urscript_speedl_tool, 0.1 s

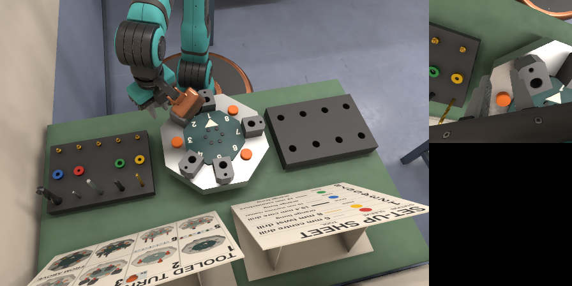R -134 631 436, 1 100 0, 71 -1 70, 28. Camera 777, 2 88 47, 100 -3 0

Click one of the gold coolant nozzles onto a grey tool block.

speedl(in_tool([0.047, -0.177, 0.118, -0.01, -0.01, 1.09]), a=5)
rq_move(190)
